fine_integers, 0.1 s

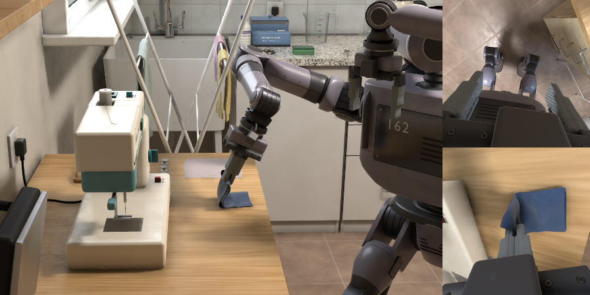R 480 -316 70, 33 -26 -91, -70 58 -43, 4. L 341 -3 278, 0 0 -100, 0 -100 0, 94. Camera 1745 822 710, -70 -64 -31, -68 74 1
48000,-31585,6955,-12334,26150,-5788,365,34115,-280,27782,31413,3,1,9400

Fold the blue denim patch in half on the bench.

46080,-29963,5115,-12094,25671,-6623,4,34115,-279,27779,31411,4,20,9400
